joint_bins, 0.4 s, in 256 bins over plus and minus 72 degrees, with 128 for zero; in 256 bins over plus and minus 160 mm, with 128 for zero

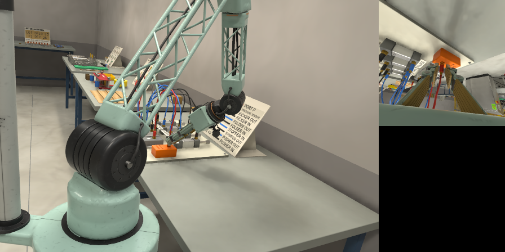R joints 36 34 131 72 50 21, 620 -128 92, 39 62 -68, -85 53 0, 25. Torso joints 19. Base. Camera -617 -176 534, 96 -1 -29, 3 -99 13

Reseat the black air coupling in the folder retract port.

134 123 126 118 133 135 36 128 128 128 128
